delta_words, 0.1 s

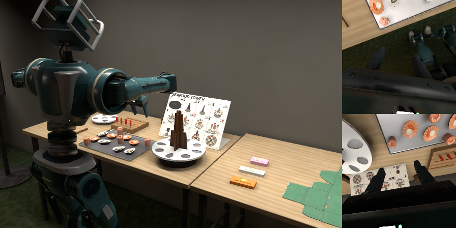R -169 577 1702, 18 93 33, -86 -1 51, 71. L -505 544 1649, 0 100 0, 42 0 -91, 65. Base. Camera 1543, 0 32 95, 100 0 0

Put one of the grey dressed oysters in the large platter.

R left 19 down 33 near 26 tipnear 2 cw 6 tipleft 1 close 3 L right 0 B500500500
